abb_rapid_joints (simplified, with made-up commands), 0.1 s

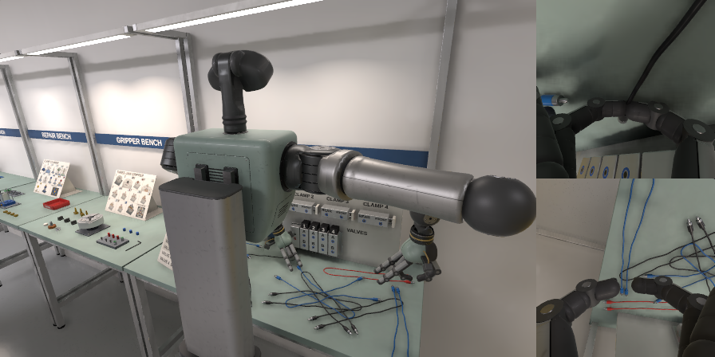R joints 86 114 -101 136 -73 -10 0, 243 -468 219, 8 3 -100, -35 94 0, 11, tips 0 -15 129, 23 102 130, 0 13 130, -23 102 130. L joints 62 29 -105 83 -35 -10 -11, 503 45 1, 11 -40 -91, 83 53 -13, 0, tips 0 9 126, 23 -95 136, 0 -6 128, -23 -87 141. Torso joints 923. Base. Camera -594 -458 793, 83 47 -31, 48 -88 -5
T_ROB_R: MoveAbsJ [85.7,114.1,-101.1,136.1,-73.2,-9.8,-0.3], v10, fine, tool0;
T_ROB_R: g_MoveTo 10.8;
T_ROB_R: Set_thumb [0.0,-15.0,128.6];
T_ROB_R: Set_index [23.0,102.0,129.8];
T_ROB_R: Set_middle [0.0,13.5,130.4];
T_ROB_R: Set_ring [-23.0,102.1,129.7];
T_ROB_L: MoveAbsJ [61.8,29.3,-104.9,83.3,-35.1,-10.1,-10.7], v10, fine, tool0;
T_ROB_L: g_MoveTo 0.0;
T_ROB_L: Set_thumb [0.0,8.9,126.0];
T_ROB_L: Set_index [23.0,-95.3,135.5];
T_ROB_L: Set_middle [0.0,-5.6,128.4];
T_ROB_L: Set_ring [-23.0,-87.4,141.0];
Set_torso [922.7];
Set_base [0.0,0.0,0.0];

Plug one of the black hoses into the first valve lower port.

T_ROB_R: MoveAbsJ [85.7,114.0,-101.0,136.1,-73.2,-9.8,-0.2], v10, fine, tool0;
T_ROB_R: g_MoveTo 11.4;
T_ROB_R: Set_thumb [0.0,-14.7,128.5];
T_ROB_R: Set_index [23.0,103.5,129.2];
T_ROB_R: Set_middle [0.0,13.2,129.9];
T_ROB_R: Set_ring [-23.0,103.5,129.1];
T_ROB_L: MoveAbsJ [61.8,29.4,-104.9,83.9,-35.3,-10.6,-10.5], v30, fine, tool0;
T_ROB_L: Set_thumb [0.0,0.4,121.6];
T_ROB_L: Set_index [23.0,-89.4,139.5];
T_ROB_L: Set_middle [0.0,10.5,118.1];
T_ROB_L: Set_ring [-23.0,-89.1,139.9];
